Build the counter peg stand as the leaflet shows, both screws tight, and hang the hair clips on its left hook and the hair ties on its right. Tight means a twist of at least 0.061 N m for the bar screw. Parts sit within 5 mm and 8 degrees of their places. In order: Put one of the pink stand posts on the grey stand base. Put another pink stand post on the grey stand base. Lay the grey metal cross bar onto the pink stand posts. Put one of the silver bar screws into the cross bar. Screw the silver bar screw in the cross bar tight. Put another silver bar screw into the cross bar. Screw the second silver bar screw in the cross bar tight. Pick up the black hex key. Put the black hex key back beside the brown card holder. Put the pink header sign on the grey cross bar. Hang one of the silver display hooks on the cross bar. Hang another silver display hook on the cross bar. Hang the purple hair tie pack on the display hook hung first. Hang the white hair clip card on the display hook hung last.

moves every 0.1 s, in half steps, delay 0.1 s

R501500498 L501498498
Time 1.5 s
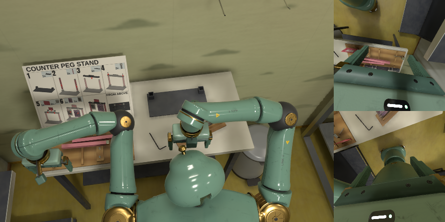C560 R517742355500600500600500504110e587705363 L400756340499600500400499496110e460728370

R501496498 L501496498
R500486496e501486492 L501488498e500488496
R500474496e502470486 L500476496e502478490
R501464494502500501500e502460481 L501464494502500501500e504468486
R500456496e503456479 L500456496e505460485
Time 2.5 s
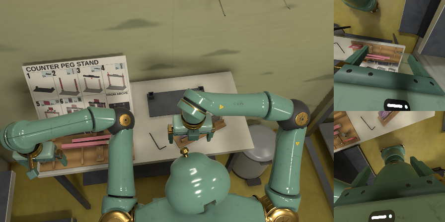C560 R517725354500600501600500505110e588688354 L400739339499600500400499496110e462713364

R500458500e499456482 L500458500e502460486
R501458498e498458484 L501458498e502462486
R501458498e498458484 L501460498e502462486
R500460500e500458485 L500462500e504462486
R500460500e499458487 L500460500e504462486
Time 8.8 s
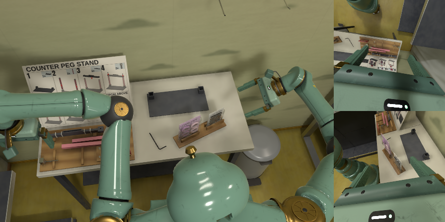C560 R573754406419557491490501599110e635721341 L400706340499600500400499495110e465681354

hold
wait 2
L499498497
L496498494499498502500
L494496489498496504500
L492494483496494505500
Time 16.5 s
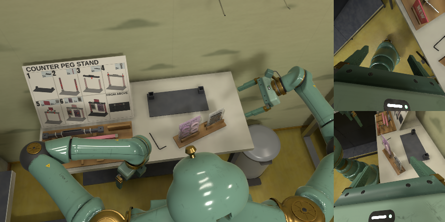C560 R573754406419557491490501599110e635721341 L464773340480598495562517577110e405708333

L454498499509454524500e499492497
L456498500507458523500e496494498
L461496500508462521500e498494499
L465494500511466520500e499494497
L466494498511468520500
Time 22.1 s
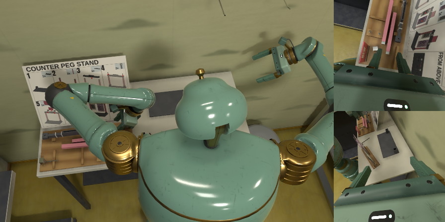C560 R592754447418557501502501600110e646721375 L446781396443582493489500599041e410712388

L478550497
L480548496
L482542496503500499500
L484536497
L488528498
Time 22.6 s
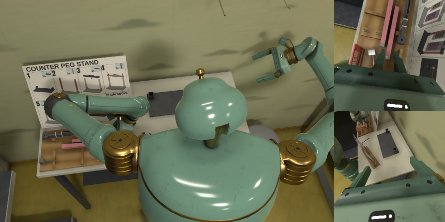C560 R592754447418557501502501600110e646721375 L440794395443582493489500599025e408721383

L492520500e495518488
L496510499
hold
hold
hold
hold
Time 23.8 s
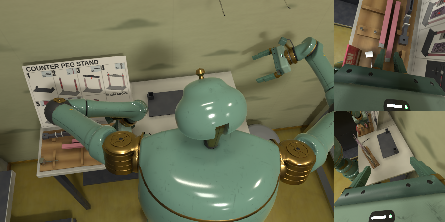C560 R592754447418557501502501600110e646721375 L439799395443582494489500599025e407725381

L500512500
L500510500
L500510500
L500510500
L500510500
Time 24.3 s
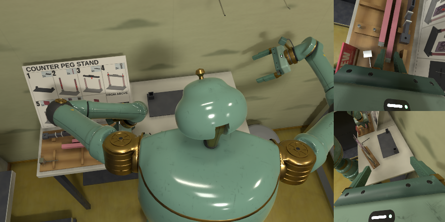C560 R592754447418557501502501600110e646721375 L439803396443582494489500599025e408727381

L500508500
L500506500
hold
hold
L500500500500500500475
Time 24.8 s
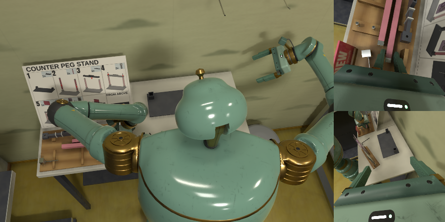C560 R592754447418557501502501600110e646721375 L439805396443582494489500599025e408728381

hold
hold
hold
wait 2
L501494498
L501486498
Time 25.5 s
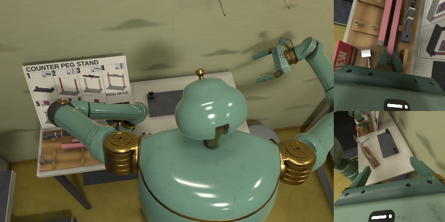C560 R592754447418557501502501600110e646721375 L439805396443582494489500599016e408728381

L500478500
L500472500
L503466499
L502462501
L502460501
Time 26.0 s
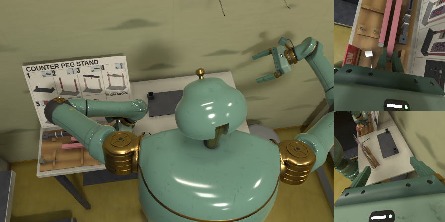C560 R592754447418557501502501600110e646721375 L439798396443582494489500599016e407724381

L500462500
L501466498
L503470499
L502476501
L500484500
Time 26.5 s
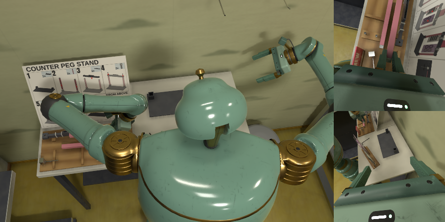C560 R592754447418557501502501600110e646721375 L440788396443582494489500599016e406719381

hold
L500496500
L500498500
hold
L501498498
L506490500499500497500
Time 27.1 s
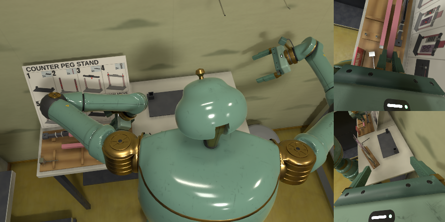C560 R592754447418557501502501600110e646721375 L440787396443582494489500599016e406717381

L512480502500500494500
L518470502502500488500
L524462503503500484500
L532454506502498480500
L537450510503500478500
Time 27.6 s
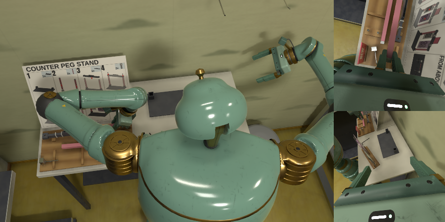C560 R592754447418557501502501600110e646721375 L445780397453588495489500599016e404714380

L538452512503500476500
L542454513503500476500
L542454513501500475500
L543456516501500475500
L545460518503500476500
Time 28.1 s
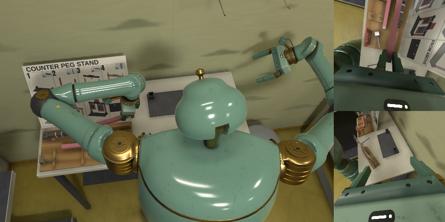C560 R592754447418557501502501600110e646721375 L456767400474597497489500599016e402709378

L545464518503500476500
L545468518504500474500
L546470521504500474500
L546472527503498476500
L549472532503498476500
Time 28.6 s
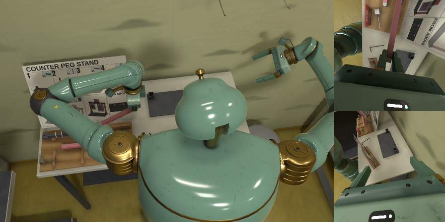C560 R592754447418557501502501600110e646721375 L468758406498600500488500599016e402707379

L550472535503500476500
L551472537504500474500
L552474542504500474500
L551476543503500476500
L553480546503500476500
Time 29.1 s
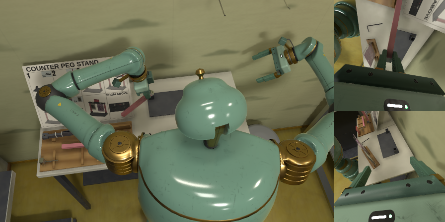C560 R592754447418557501502501600110e646721375 L482751416521598502488500599016e406708383

L555482547504500474500
L557484545506500475500
L557488545506498475500
L561492546503498476500
L563494545503500476500
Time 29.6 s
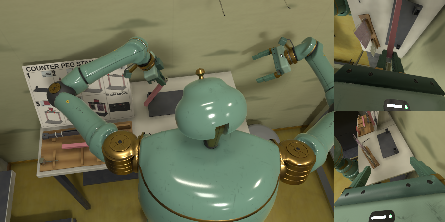C560 R592754447418557501502501600110e646721375 L497747429544590506488500599016e412712389

L568496544503500476500
L568500543503498478500
L570500543505498478500
L570500543505498478500
L570500543505500478500
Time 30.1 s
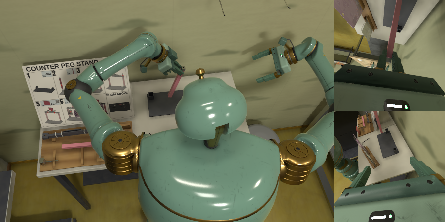C560 R592754447418557501502501600110e646721375 L516747441562578508488500599016e422719397

L570502543502500480500
L570504543503498478500
L566506542503498478500
L554514536504498482500
L542522528502498486500
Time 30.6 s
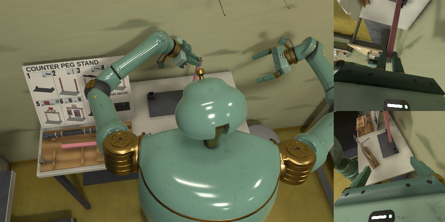C560 R592754447418557501502501600110e646721375 L534748453576564509488500599016e437728403

L528526517503498490500
L516524509501500496500
L506516502
L503506499500500500500
hold
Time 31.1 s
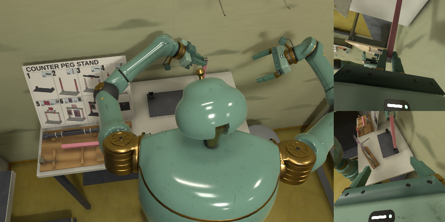C560 R592754447418557501502501600110e646721375 L539753457579560510487500599016e444733403

hold
L499498497501500498500
L497500495
L498504493501500498500
L499506496
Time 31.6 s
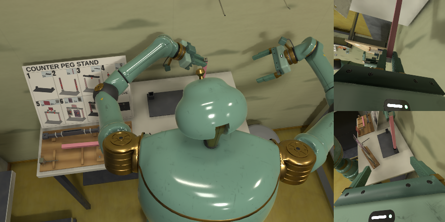C560 R592754447418557501502501600110e646721375 L539754456580559511487499599016e443734403

L499508497
L498508499
L500506500
L501504498
L501504498
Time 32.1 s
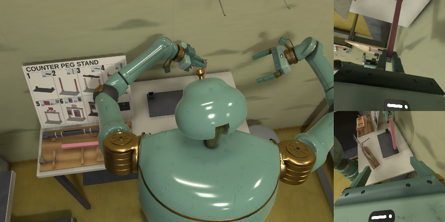C560 R592754447418557501502501600110e646721375 L539756456580559511487499599016e443735402

L499506497
L499506497
L499506497
L501506498
L500508500
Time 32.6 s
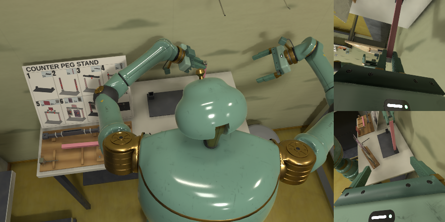C560 R592754447418557501502501600110e646721375 L539758456580559511487499599016e443736402

L501510498
L501510498
L501508498
L498510499
L498510499
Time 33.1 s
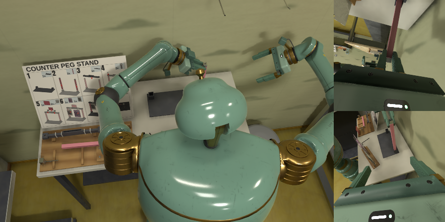C560 R592754447418557501502501600110e646721375 L539761456580559511487499599016e443738401

L500508500
L500508500
L501508498
L499506497
L499504497
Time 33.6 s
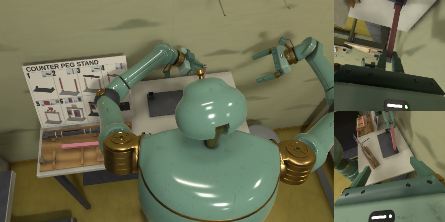C560 R592754447418557501502501600110e646721375 L539764456580559511487499599016e444739401

L498504499
L500506500
L500508500
L500500500
hold
hold
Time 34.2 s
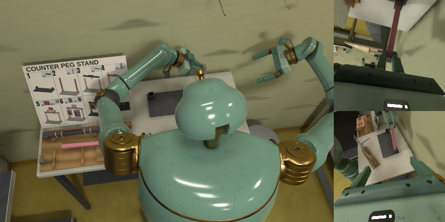C560 R592754447418557501502501600110e646721375 L539764456581558511487499599016e444740400

hold
hold
hold
L500500500500500500518
hold
L501498498
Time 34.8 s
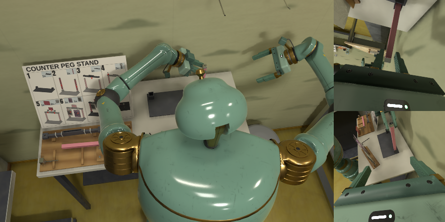C560 R592754447418557501502501600110e646721375 L539764456580558511487500599034e444740400

hold
hold
hold
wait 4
L490490497
L478480495
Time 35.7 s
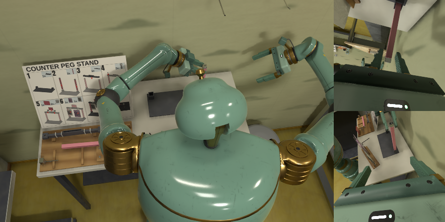C560 R592754447418557501502501600110e646721375 L539764456580559511487500599034e444740400

L462470494
L451466491499502502500
L440474483498502512500
L433484475497500522500
L429492465497500529500
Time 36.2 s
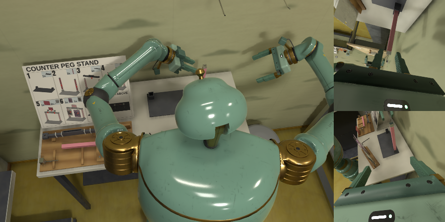C560 R592754447418557501502501600110e646721375 L527757453577563510487499599034e435735399

L428496456497502530500
L429500446494502532500
L431500440494500532500
L431498439496500532500
L429500438496502532500
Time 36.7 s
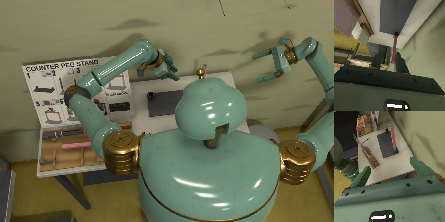C560 R592754447418557501502501600110e646721375 L508756440557582509487498599034e421725394

L428502442494502532500
L428504444494502532500
L427508446494500532500
L425512445494500532500
L425516445494502532500
